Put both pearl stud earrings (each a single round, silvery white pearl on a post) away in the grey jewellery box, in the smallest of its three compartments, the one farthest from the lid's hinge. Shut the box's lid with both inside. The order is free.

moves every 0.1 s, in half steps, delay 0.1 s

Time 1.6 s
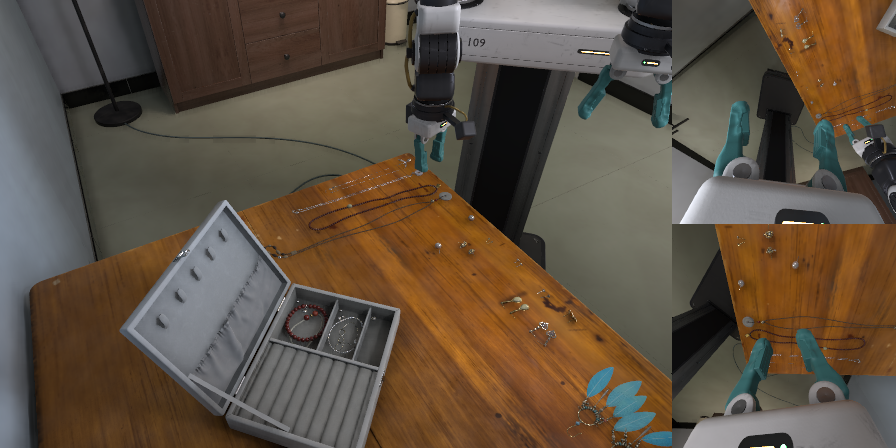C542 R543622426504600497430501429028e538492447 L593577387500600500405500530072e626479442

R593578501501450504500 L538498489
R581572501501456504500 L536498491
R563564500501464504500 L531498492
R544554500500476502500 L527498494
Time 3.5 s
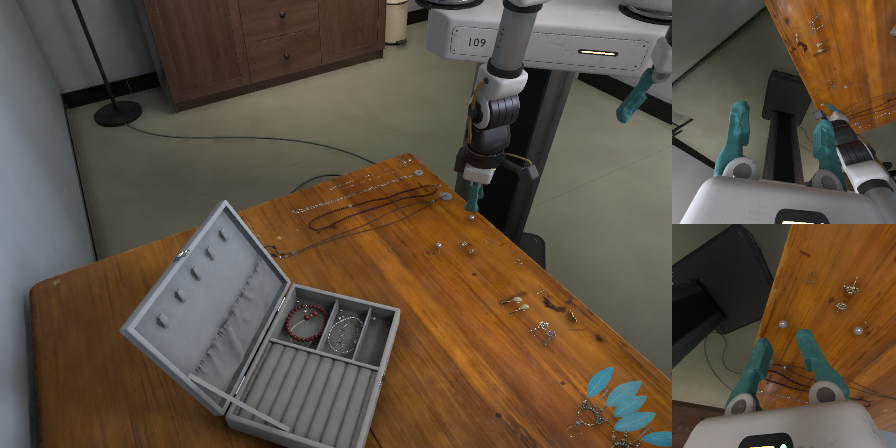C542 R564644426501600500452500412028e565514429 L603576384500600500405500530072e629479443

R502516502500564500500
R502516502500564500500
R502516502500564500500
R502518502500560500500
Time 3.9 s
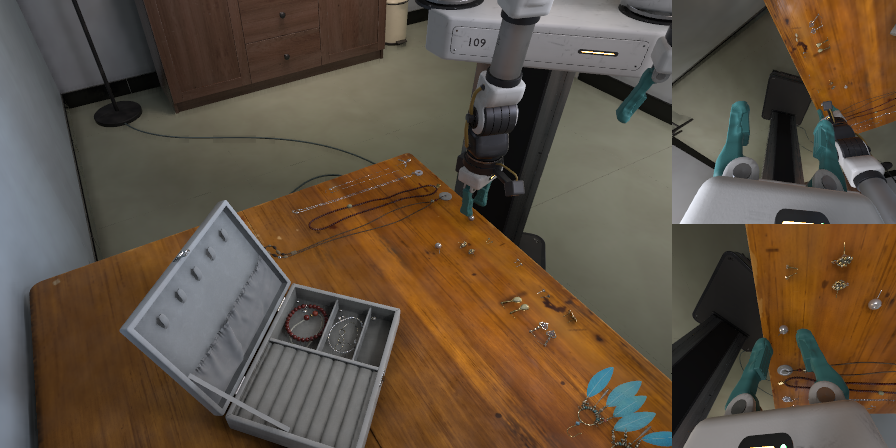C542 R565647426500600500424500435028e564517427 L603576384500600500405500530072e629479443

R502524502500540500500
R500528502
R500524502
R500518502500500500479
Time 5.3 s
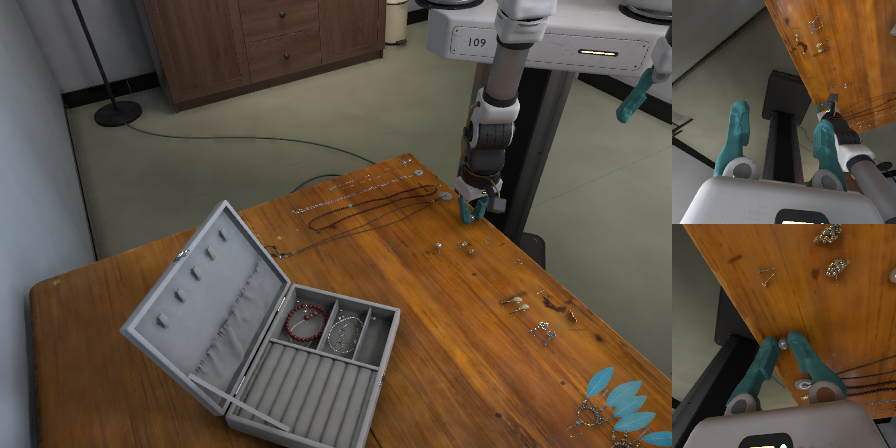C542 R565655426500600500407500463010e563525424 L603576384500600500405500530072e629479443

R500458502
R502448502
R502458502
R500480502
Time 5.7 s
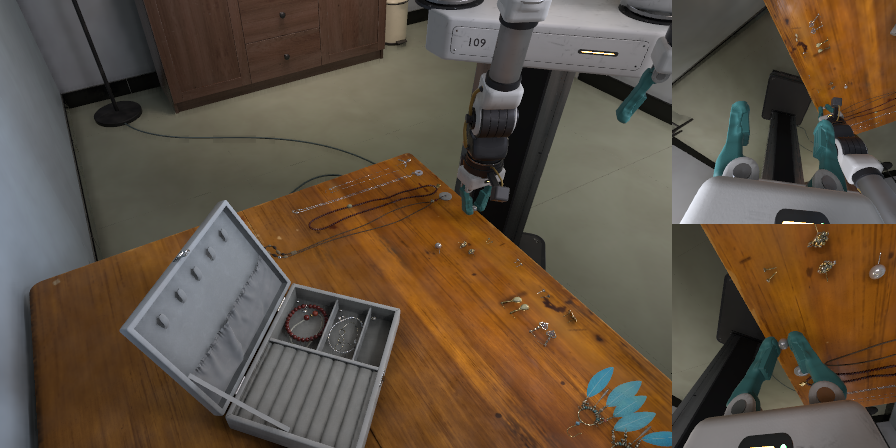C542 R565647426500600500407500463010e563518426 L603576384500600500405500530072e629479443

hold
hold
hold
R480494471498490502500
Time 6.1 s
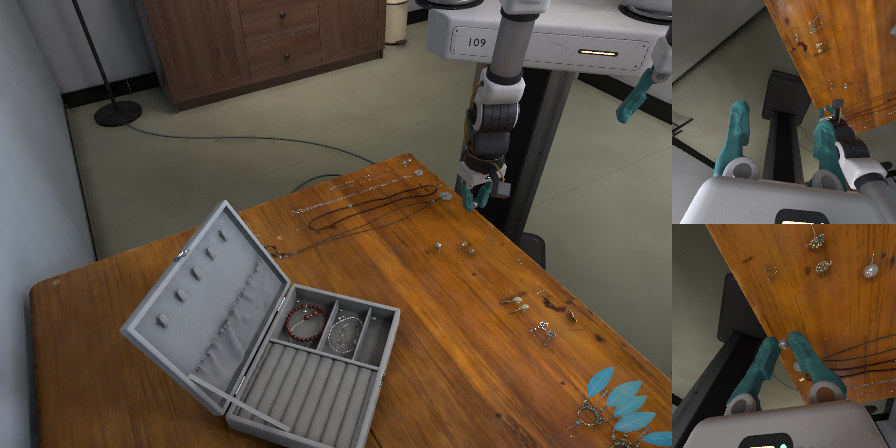C542 R565646426500600500407500463010e563516427 L603576384500600500405500530072e629479443

R456490439497480504500
R432484408497470506500
R422482394497466508500
R416478388497466508500
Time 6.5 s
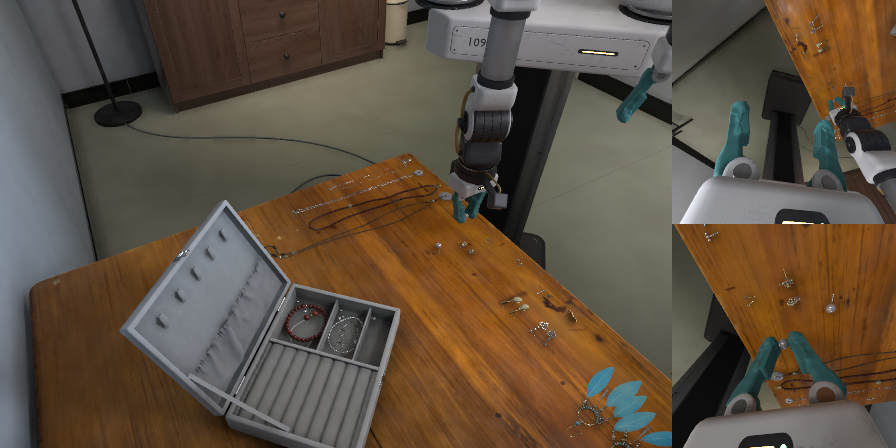C542 R556644414498600499413498451010e559515427 L603576384500600500405500530072e629479443

R415476383497466508500
R415474383497468508500
R417474386495468507500
R417474384493468505500
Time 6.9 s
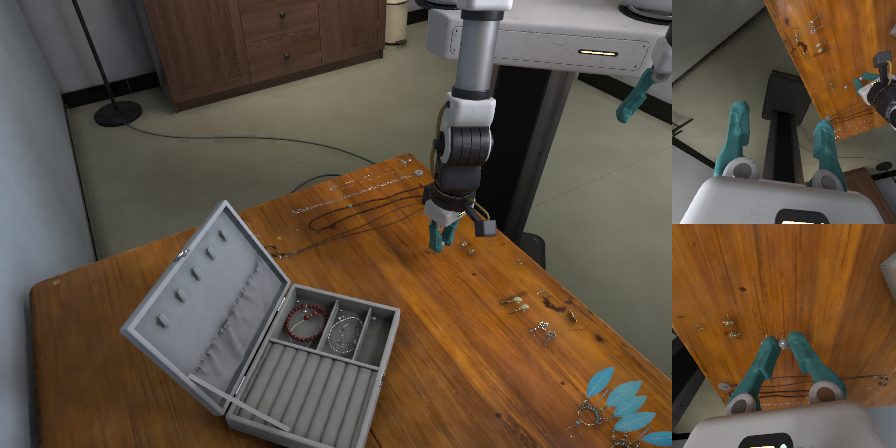C542 R541640392494600497426494434010e550517427 L603576384500600500405500530072e629479443

R419476386491468505500e450540493
R417482386489468505500
R416488388487466506500
R421498398485468506500
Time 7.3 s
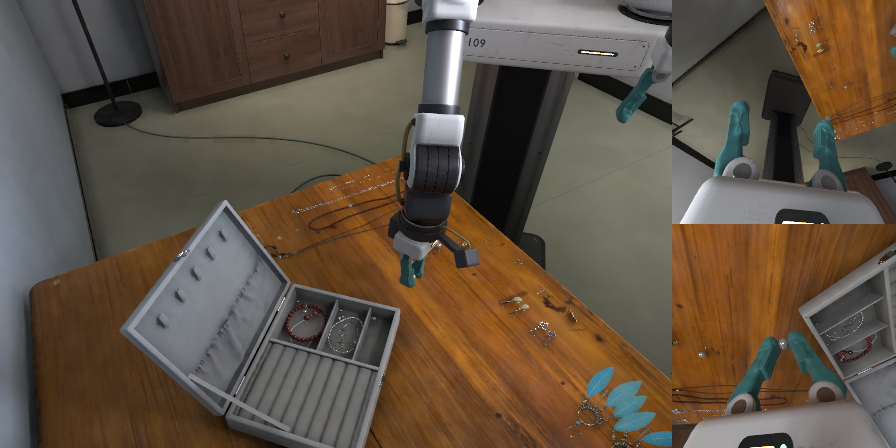C542 R525637371492599491441488420010e540524426 L603576384500600500405500530072e629479443

R431508412485470506500
R449520430487476504500
R464528451490484503500
R483522474494492501500
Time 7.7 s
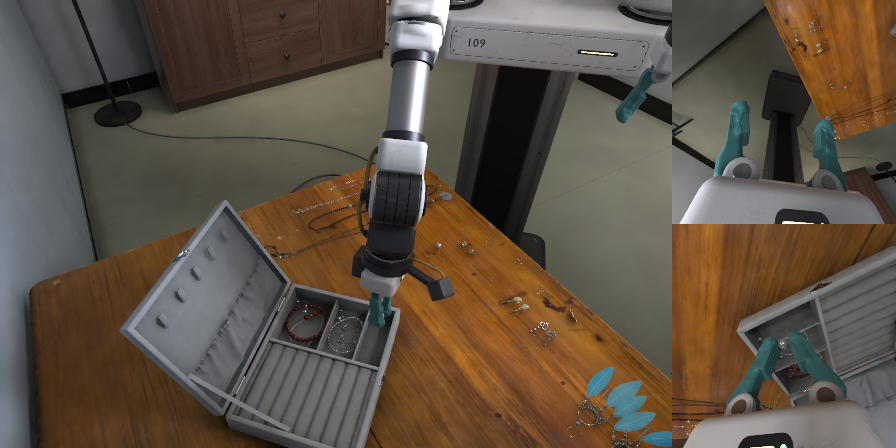C542 R513638356491598484456482412010e532538425 L603576384500600500405500530072e629479443

hold
hold
hold
hold
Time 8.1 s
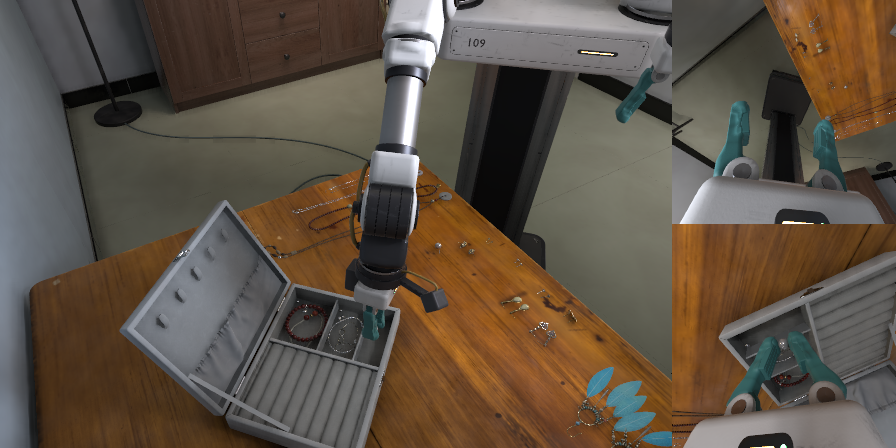C542 R511641353491598481459479411010e531545425 L603576384500600500405500530072e629479443

hold
hold
hold
R504498503
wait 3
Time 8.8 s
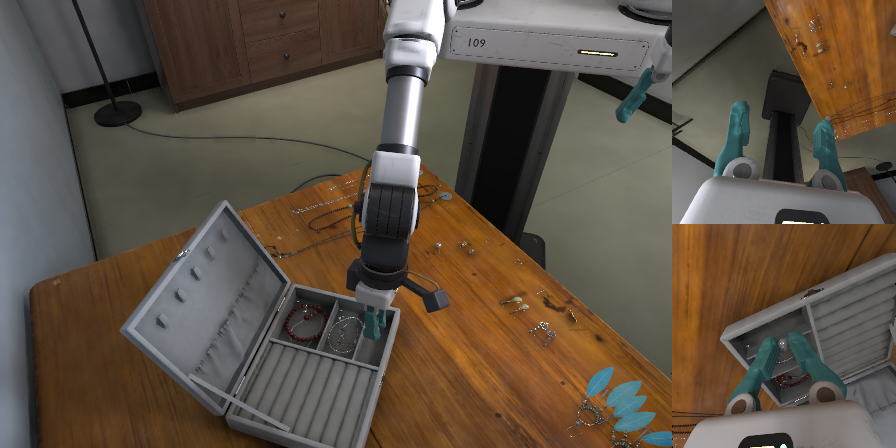C542 R511641353491598481459479411010e532545425 L603576384500600500405500530072e629479443

R500520500500496500500
R499538496500494500500
R499548496
R499542496
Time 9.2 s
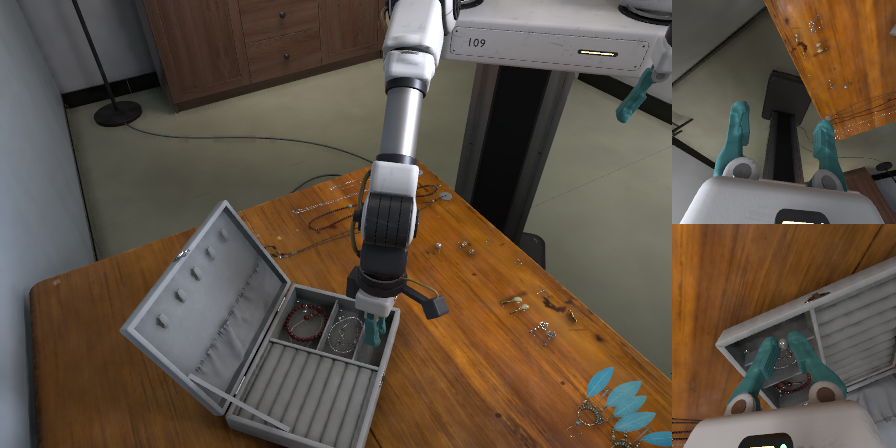C542 R511646352492598481461480410010e532549425 L603576384500600500405500530072e629479443

R498532498
R500524500500500500515
R500512500500500500507
R502506500
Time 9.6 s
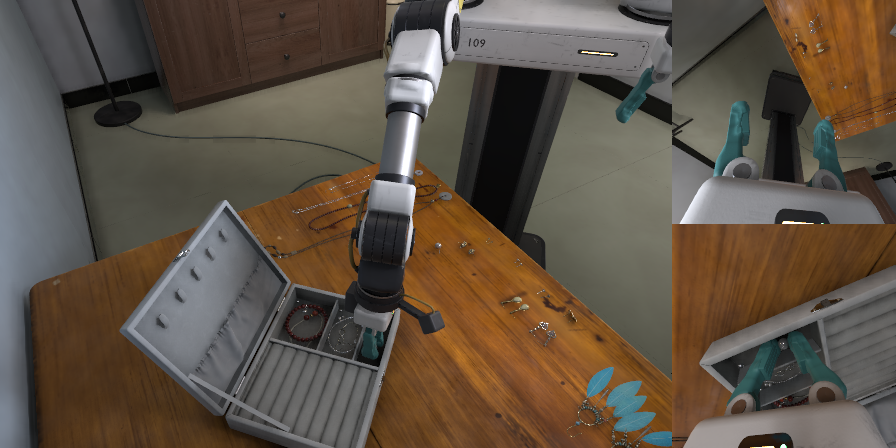C542 R511652351492598481461480410010e533561427 L603576384500600500405500530072e629479443

hold
hold
R501498504
hold
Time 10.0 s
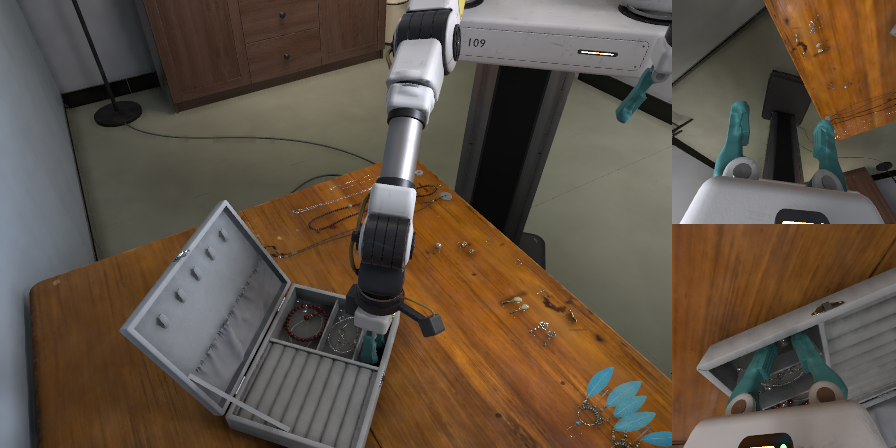C542 R511652351492598481461480410017e535566428 L603576384500600500405500530072e629479443

hold
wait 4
R499496504
hold
hold
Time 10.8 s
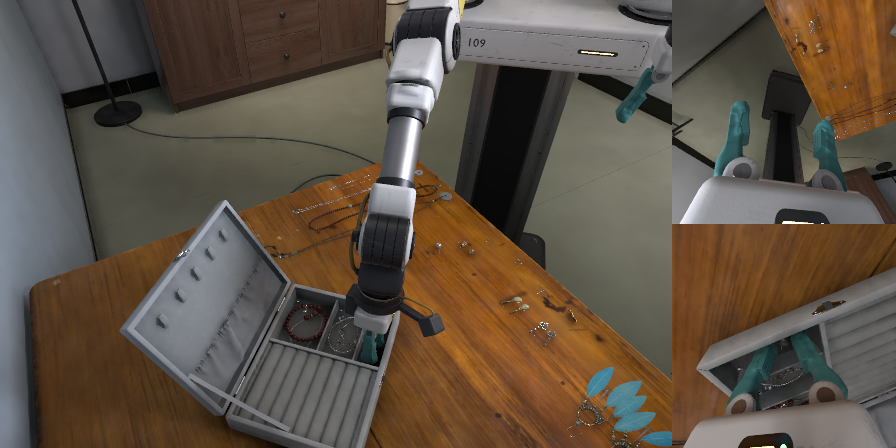C542 R511652351492598481461480410017e534565428 L603576384500600500405500530072e629479443

R501496504
hold
hold
R503474505
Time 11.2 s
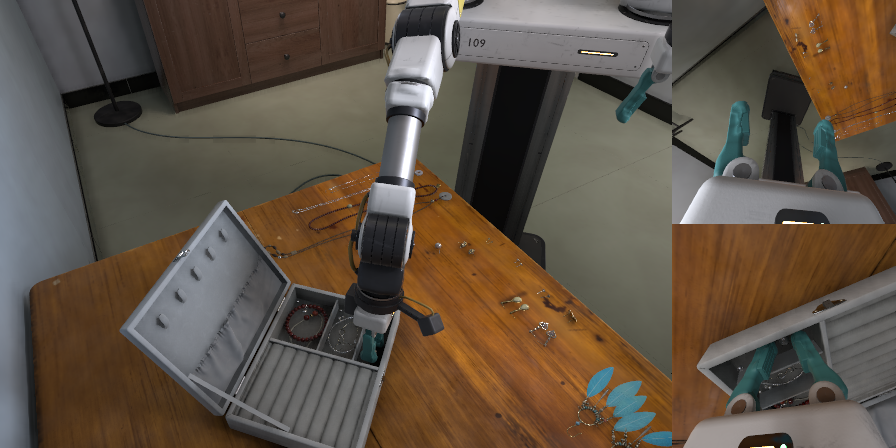C542 R511652351492598481461480410017e534564428 L603576384500600500405500530072e629479443

R505452509
R508430515500502500500
R514426528502506498511
R533432555509520495500
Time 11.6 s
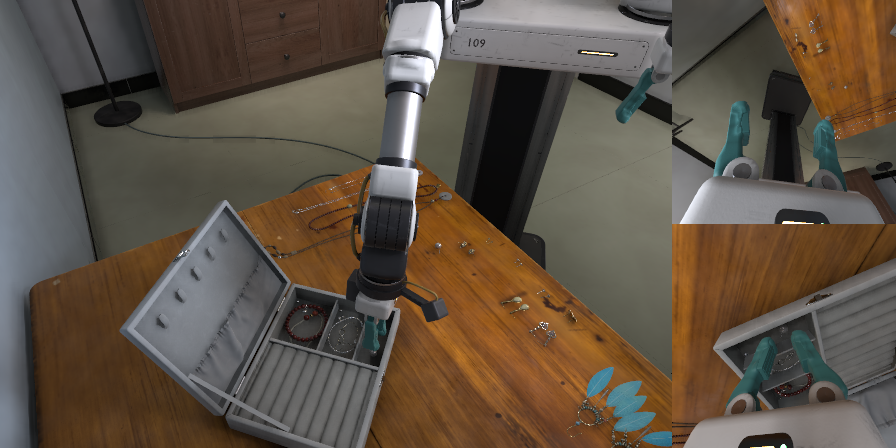C542 R512644353492598481461479410017e532551426 L603576384500600500405500530072e629479443

R553444586515534492500
R570462608519542491500
R575474619519542491500
R576488623515542492500
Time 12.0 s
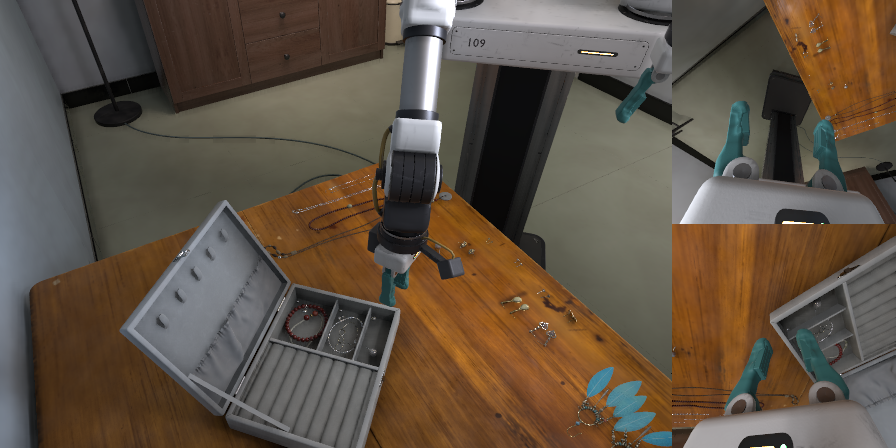C542 R521635368493599490442488419028e534528426 L603576384500600500405500530072e629479443

R574498623511540493500
R572510621507538493500
R569520618505538493500
R560528607505534493500
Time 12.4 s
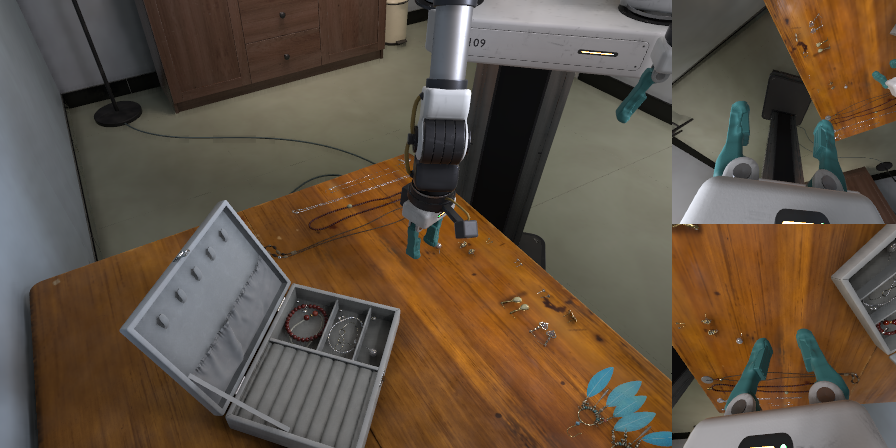C542 R533634387496600496425494434028e542515429 L603576384500600500405500530072e629479443

R552532592505532495500
R539536568505524495500
R529536550503518496500
R516526528
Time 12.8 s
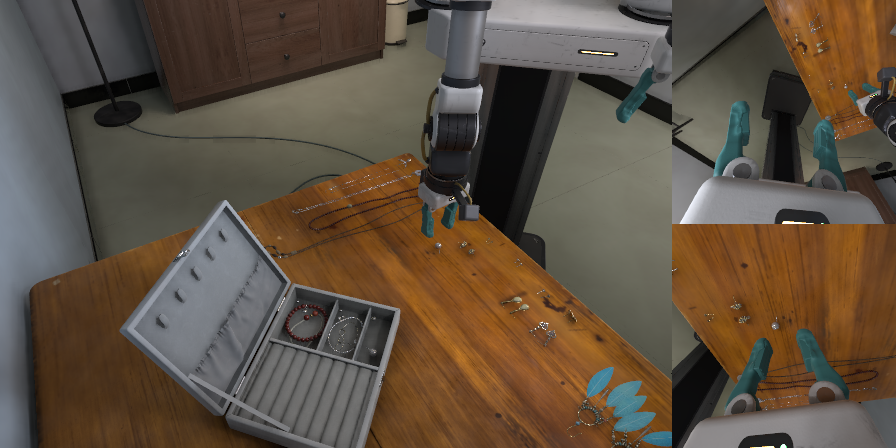C542 R543641406499600499413499451028e547513429 L603576384500600500405500530072e629479443

hold
hold
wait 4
R500500500
hold
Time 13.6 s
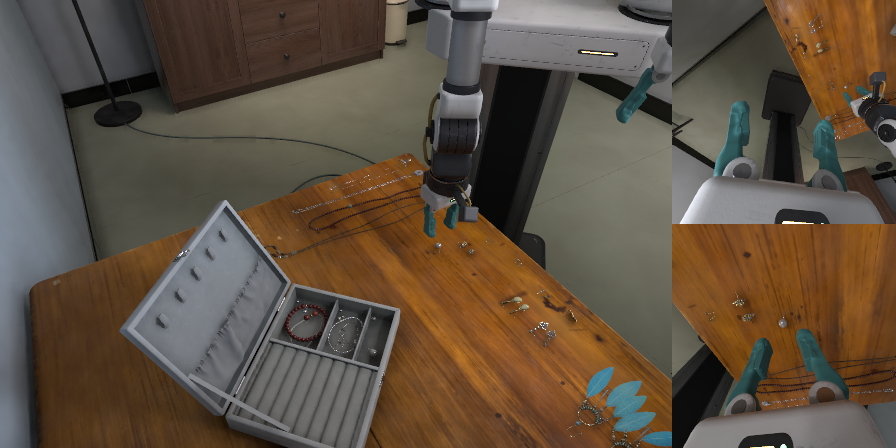C542 R545643408500600500411500454028e547516428 L603576384500600500405500530072e629479443

hold
R500498500
hold
R500502500500502500500
R502524500500506500500
R504546499500510500500
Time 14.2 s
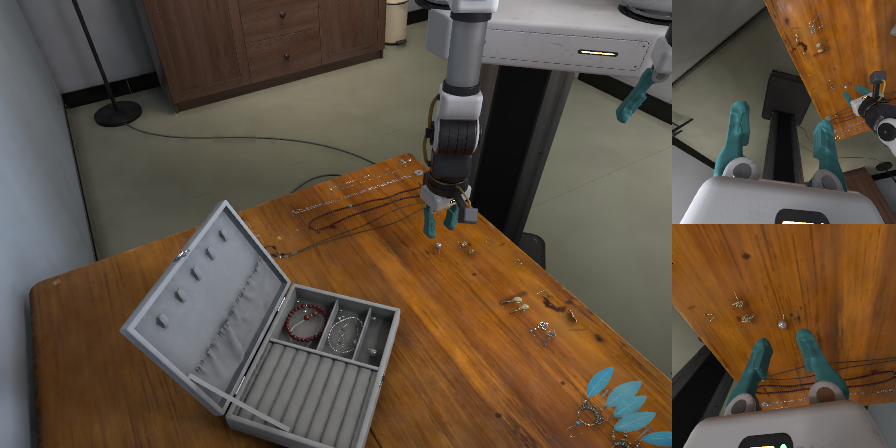C542 R545644408500600500411500454028e547516427 L603576384500600500405500530072e629479443

R504552501500510500500
R502542500
R500528502
R500516502500500500479
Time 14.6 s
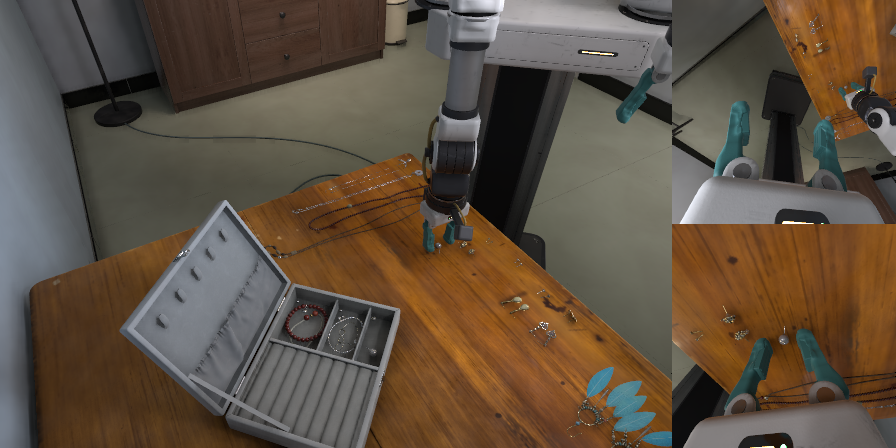C542 R545653407500600500409500459028e547524424 L603576384500600500405500530072e629479443

R500508502
hold
hold
hold
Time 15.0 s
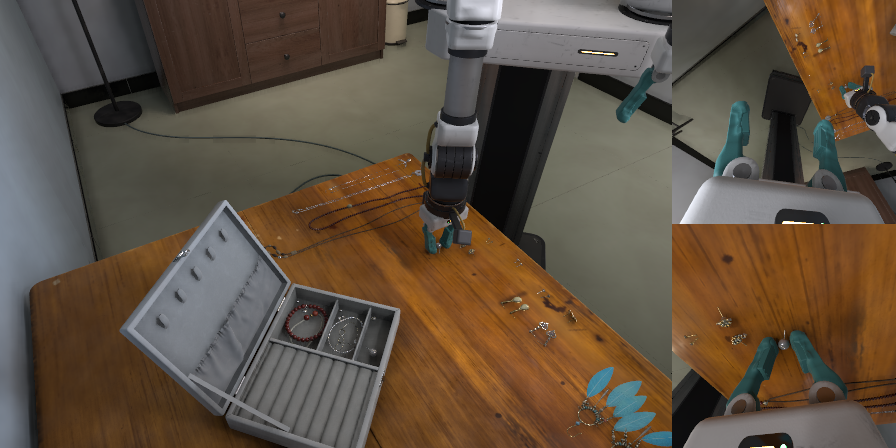C542 R545655407500600500409500459011e547526424 L603576384500600500405500530072e629479443

R502500500
hold
hold
R500498502500500500490
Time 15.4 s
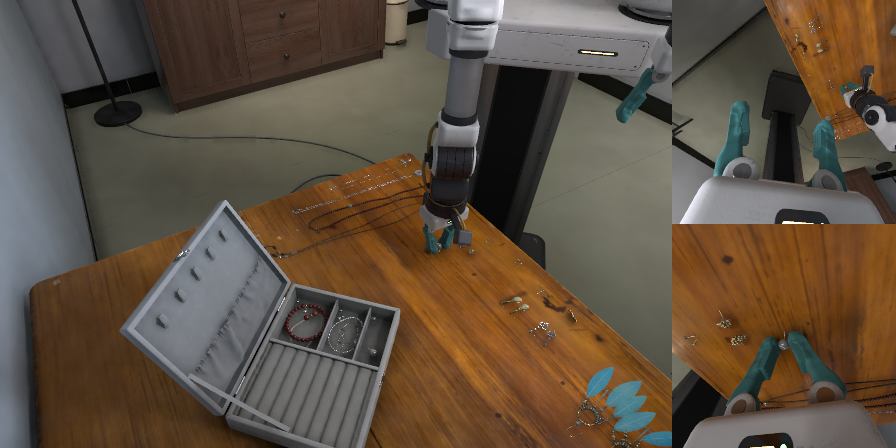C542 R545655407500600500409500459010e547526424 L603576384500600500405500530072e629479443

R500490502
R500478502
R500458502
R500448502
R500458502
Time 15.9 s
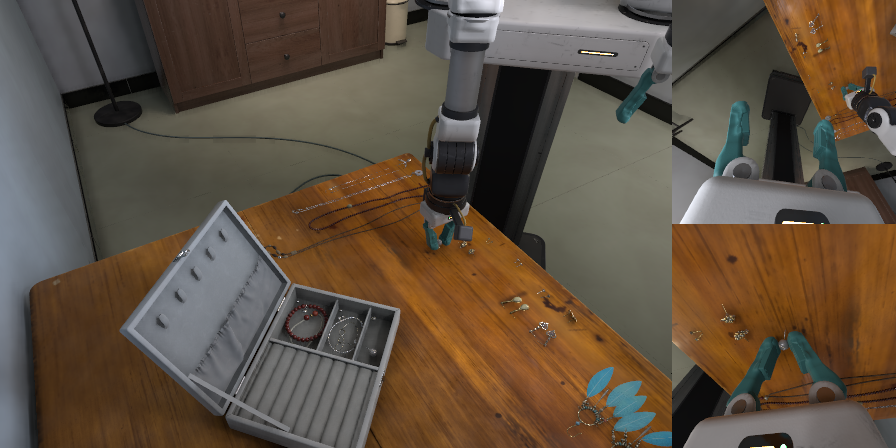C542 R545651407500600500409500459010e547523425 L603576384500600500405500530072e629479443

hold
hold
hold
R484490472500490502500
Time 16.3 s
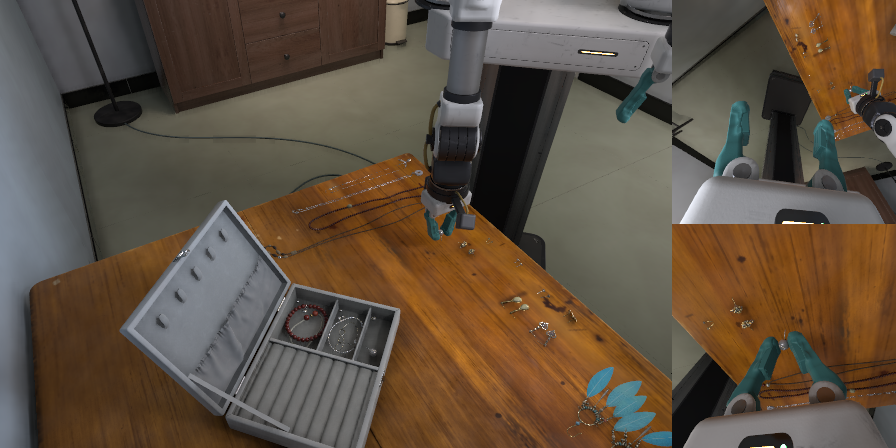C542 R545646407500600500409500459010e547518426 L603576384500600500405500530072e629479443

R466482441500480502500
R448472410500470502500
R439470399502464502500
R434466392502458502500e466526497
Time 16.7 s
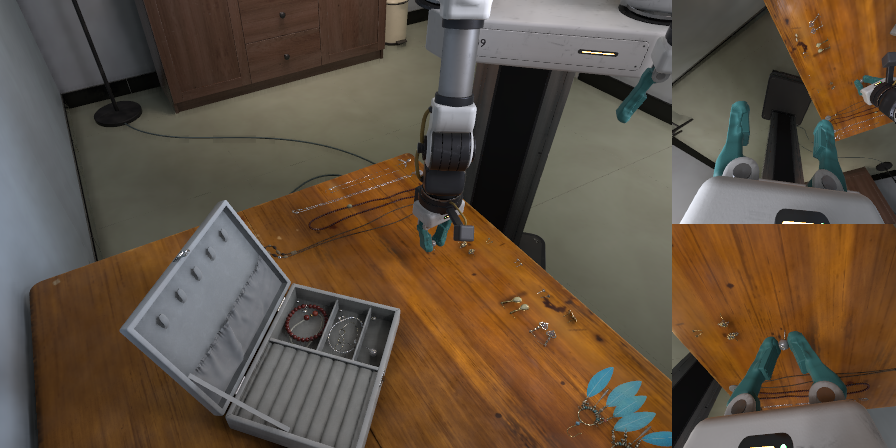C542 R539643396499600501415500447010e544519427 L603576384500600500405500530072e629479443

R432464390502456502500
R430468392496454499500
R428478395492456499500
R428492407490460501500
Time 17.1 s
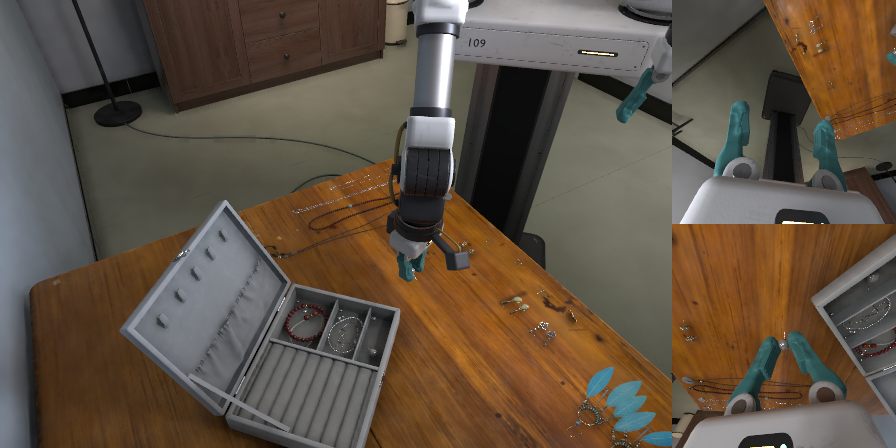C542 R526637375498600501434500425010e537525426 L603576384500600500405500530072e629479443

R436504419490466501500
R454520441490474501500
R469532459492482501500
R486526482
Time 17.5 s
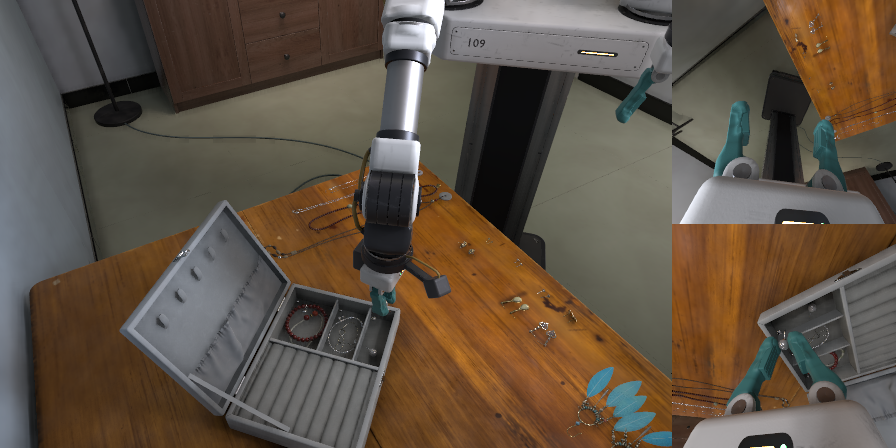C542 R515639361499600496451496413010e531539426 L603576384500600500405500530072e629479443

R497512494
hold
hold
hold
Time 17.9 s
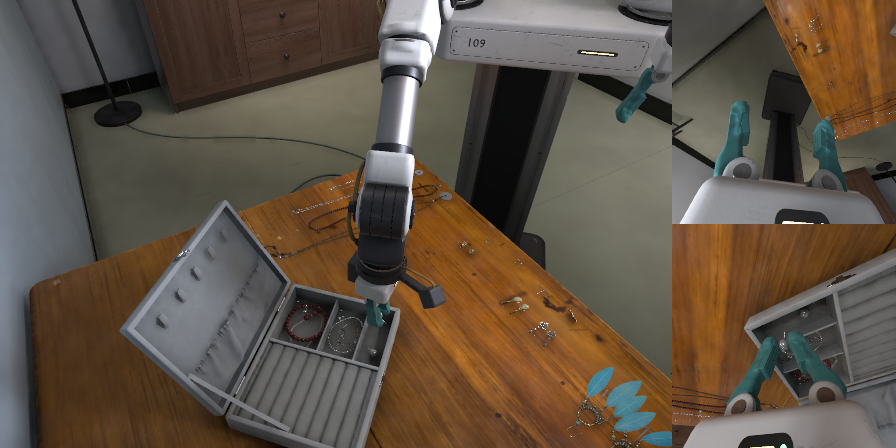C542 R513641359499600494453494412010e530546426 L603576384500600500405500530072e629479443

hold
hold
R504498503
hold
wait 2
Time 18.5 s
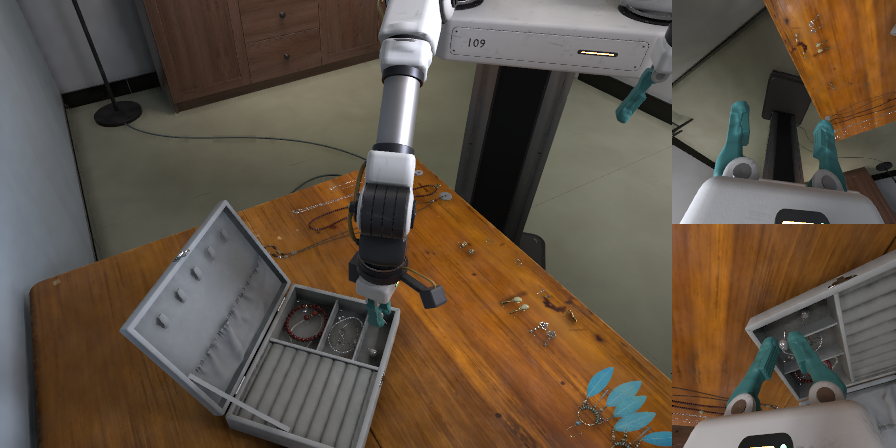C542 R514642359499600494453494412010e531545426 L603576384500600500405500530072e629479443

R500518502500494500500
R500538500500488502500
R500550500
R502544500
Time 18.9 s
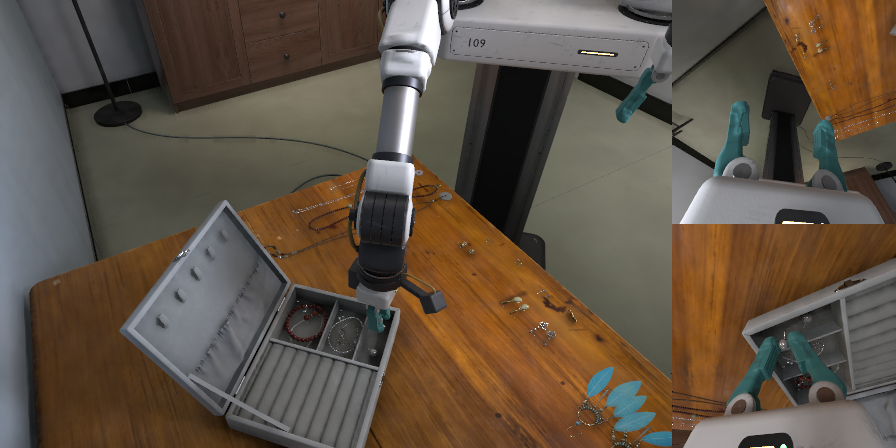C542 R514646359499600494457494410010e531549426 L603576384500600500405500530072e629479443

R500532500
R500522502498500500514
R500512502498500500508
R502506502
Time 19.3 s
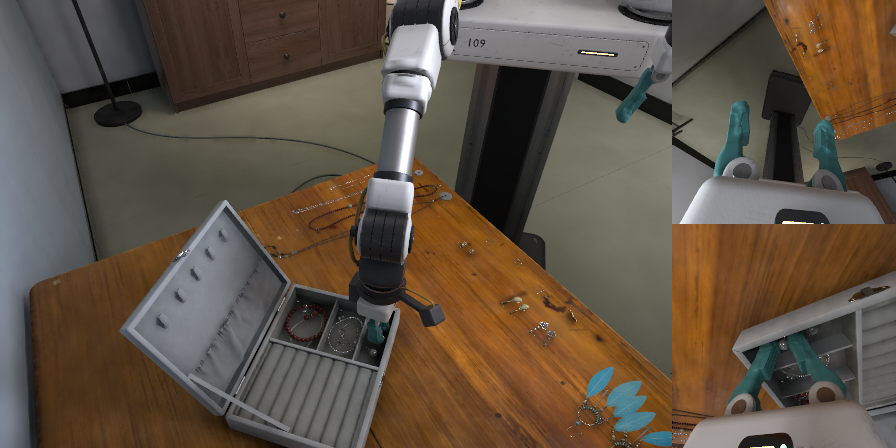C542 R513652359499600494458494410010e533559427 L603576384500600500405500530072e629479443

hold
R502500502
hold
hold
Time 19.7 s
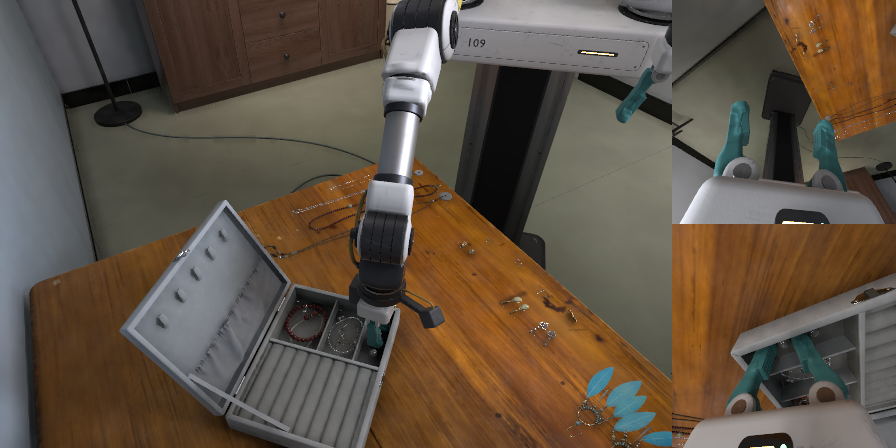C542 R514653359499600494458494410018e533560427 L603576384500600500405500530072e629479443

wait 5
R499496504
hold
hold
hold
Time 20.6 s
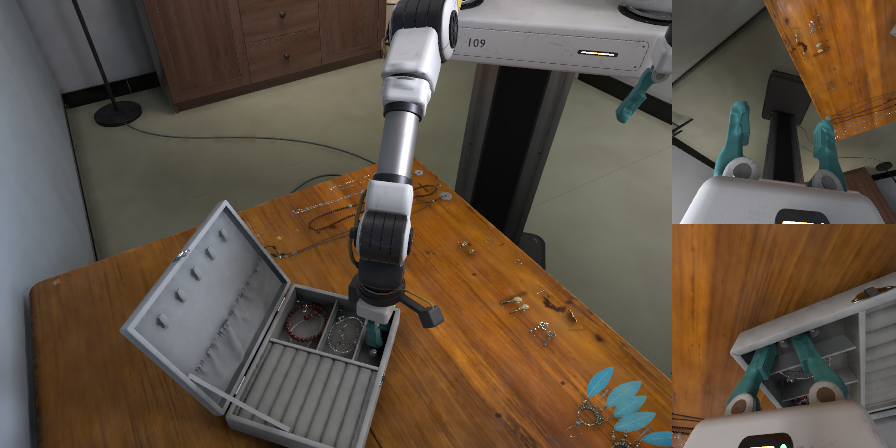C542 R513653359499600494458493410018e533560427 L603576384500600500405500530072e629479443

R501472504
R501446504
R495422507498502498500
R486414514497508494533
R462404527494524487500
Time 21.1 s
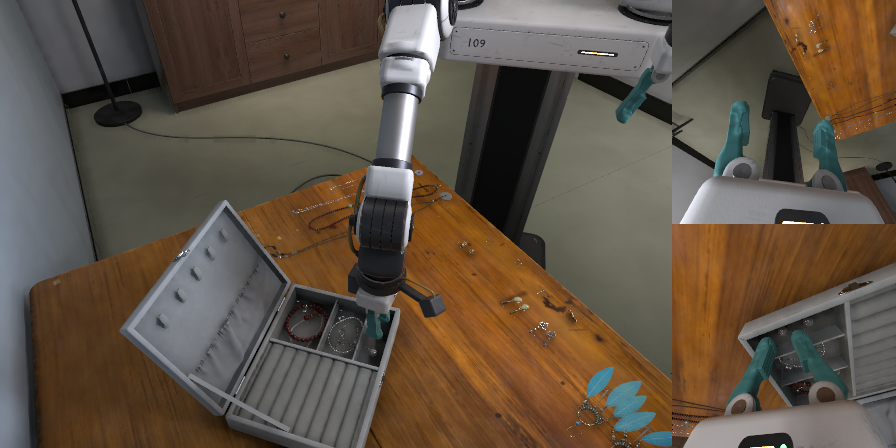C542 R513646359499600493458493410018e530549426 L603576384500600500405500530072e629479443

R438398540489538480500
R416396553485546474500
R410398556484548472500
R405402560484548472500
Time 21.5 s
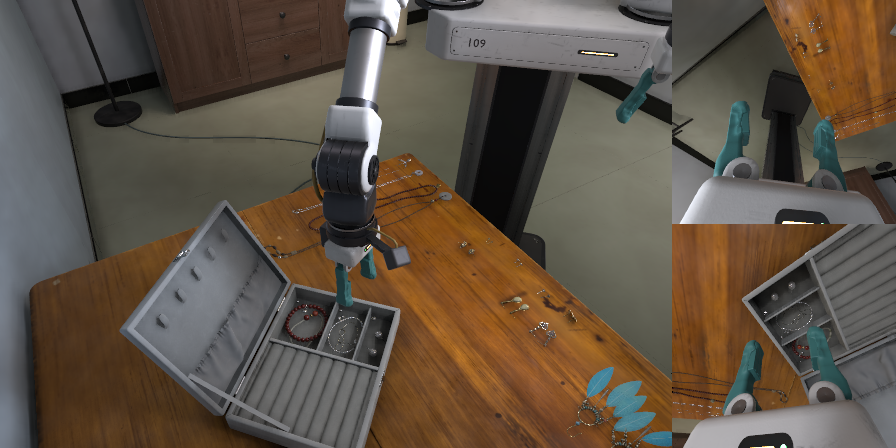C542 R503628365507599486440493421051e520529432 L603576384500600500405500530072e629479443

R405406562483546474500
R402414565483544475500
R400418567483544475500
R396426569481544475500
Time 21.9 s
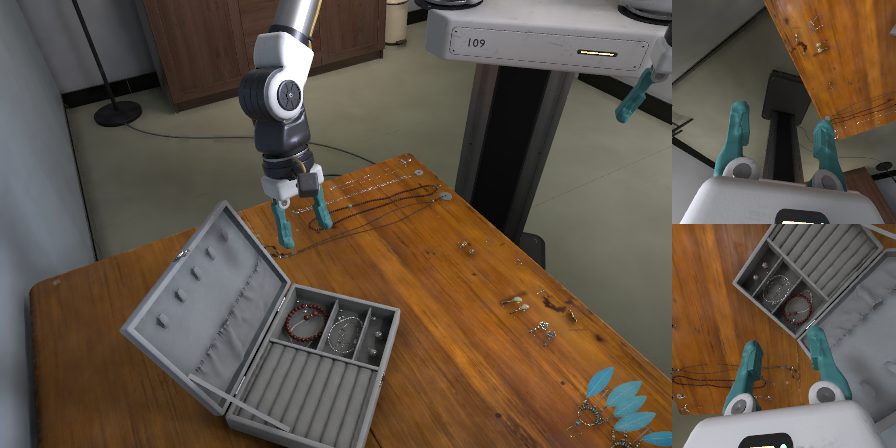C542 R485611376516594471418497443051e508516448 L603576384500600500405500530072e629479443

R394436568479544477500
R395458558479544477500
R403484545481540477500
R426514524486532482500
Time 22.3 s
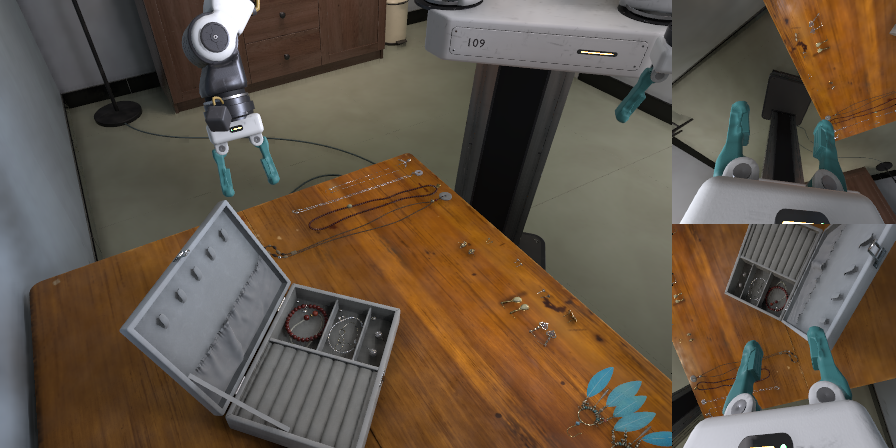C542 R466599388519587455405504468051e500513463 L603576384500600500405500530072e629479443

R451532505491524489500
R478528495495514495500
hold
hold
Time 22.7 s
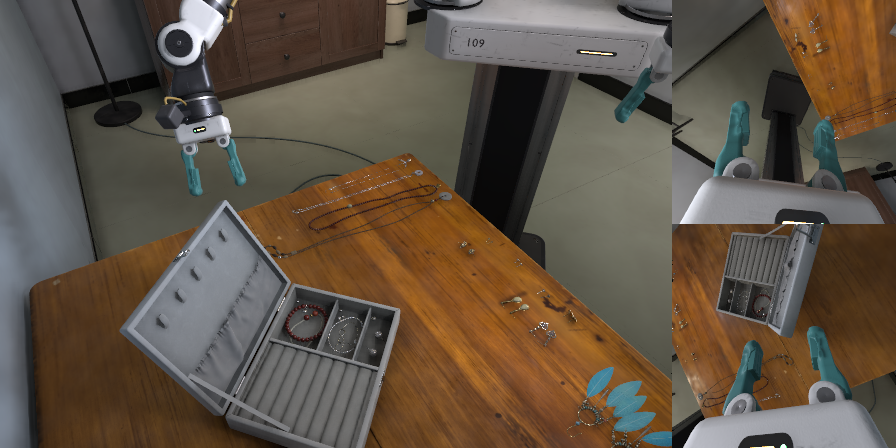C542 R455603391519582446402512484051e495521466 L603576384500600500405500530072e629479443

R504496503500500500500
hold
hold
hold
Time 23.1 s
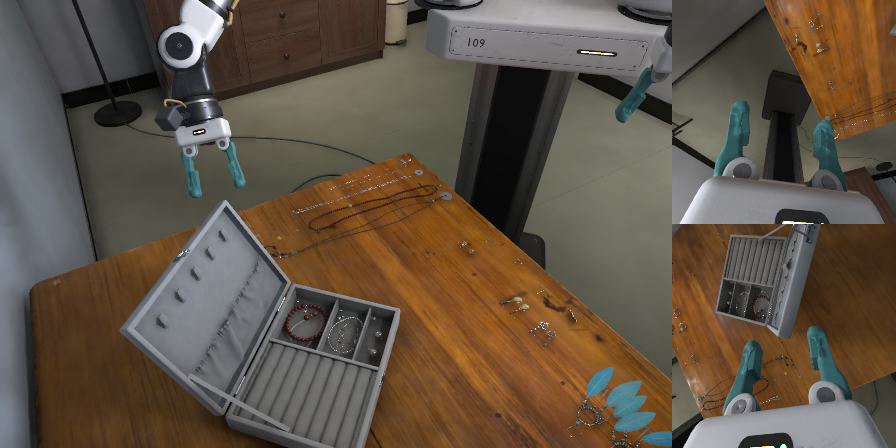C542 R455604391519582445402512484051e494521466 L603576384500600500405500530072e629479443

hold
hold
R504496499
hold
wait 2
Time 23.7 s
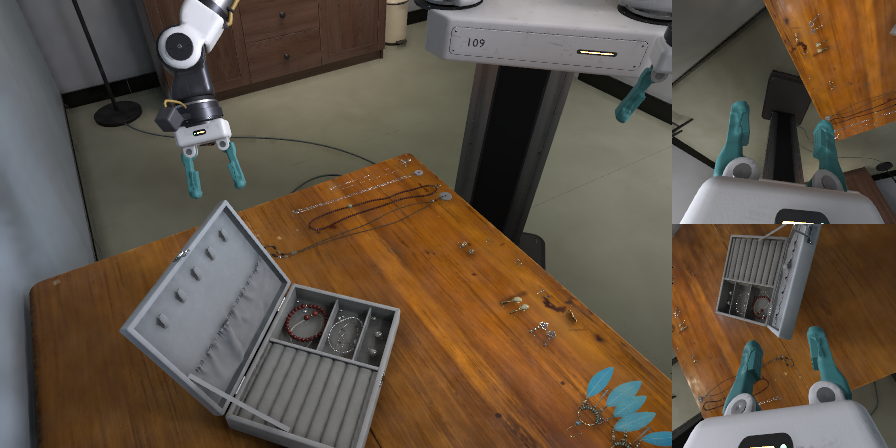C542 R455604390519582445402512484051e494521466 L603576384500600500405500530072e629479443

R505516491
R509532479
R512544471
R512536471
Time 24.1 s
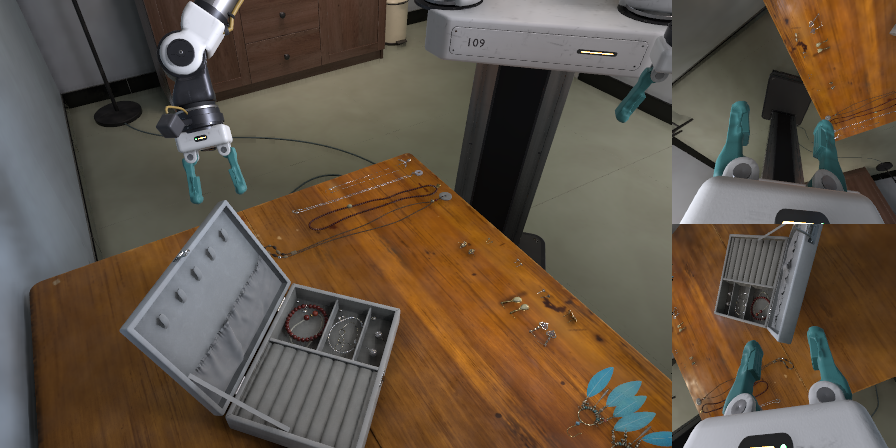C542 R455606389519582445402512484051e494524464 L603576384500600500405500530072e629479443

R521520477497496504500
R531502480495490507500
R549486478492484515500
R566478473491480521500
